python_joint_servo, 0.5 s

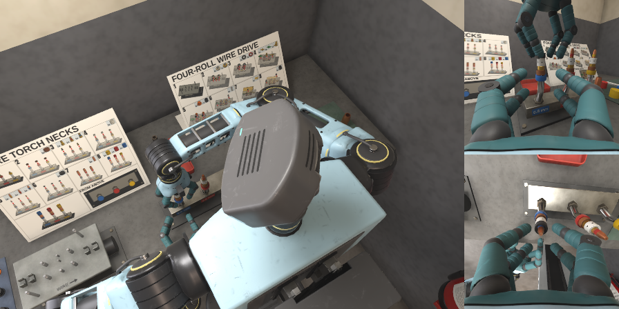R joints 76 -5 -87 90 -104 94 0, 338 123 174, 0 0 -100, 9 -100 0, 30, tips 18 -23 131, 19 23 131, -19 23 131, -19 -23 131. L joints 29 55 -121 112 -101 -91 -141, 290 151 120, 90 -38 22, -39 -92 0, 42, tips 19 29 131, 19 -30 132, -19 -29 131, -19 29 131. Torso joints 780. Base. Camera -88 165 1079, 45 -23 -86, -49 -87 -2
right.servo_j([1.334, -0.090, -1.525, 1.576, -1.809, 1.639, -0.008])
right.gripper.move(0.030)
right.move_thumb(0.018, -0.023, 0.131)
right.move_index(0.019, 0.023, 0.131)
right.move_middle(-0.019, 0.023, 0.131)
right.move_ring(-0.019, -0.023, 0.131)
left.servo_j([0.510, 0.966, -2.106, 1.948, -1.767, -1.594, -2.457])
left.gripper.move(0.042)
left.move_thumb(0.019, 0.029, 0.131)
left.move_index(0.019, -0.030, 0.132)
left.move_middle(-0.019, -0.029, 0.131)
left.move_ring(-0.019, 0.029, 0.131)
torso.move(0.780)
base.move(0.000, 0.000, 0.000)

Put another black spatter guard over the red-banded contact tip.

right.servo_j([1.384, -0.075, -1.466, 1.612, -1.756, 1.697, 0.004])
right.move_middle(-0.019, 0.022, 0.131)
left.move_index(0.019, -0.029, 0.131)
left.move_middle(-0.019, -0.028, 0.131)
